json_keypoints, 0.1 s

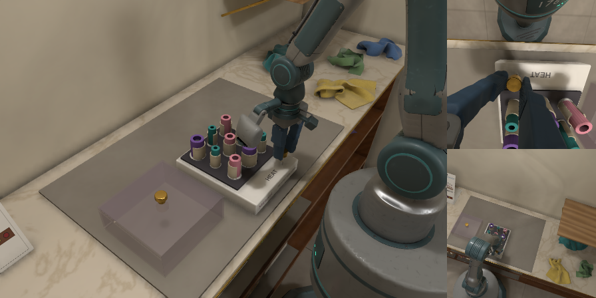R 313 -139 95, 0 1 -100, 56 83 1, 26. Camera 239 601 727, 23 -73 -65, -95 -31 1
{"arm": {"points": [313.3, -140.3, 215.4, 300.2, -158.0, 95.2, 326.3, -119.6, 95.7]}}

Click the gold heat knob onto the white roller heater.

{"arm": {"points": [310.2, -136.8, 199.7, 304.6, -143.8, 79.6, 316.1, -126.9, 79.8]}}
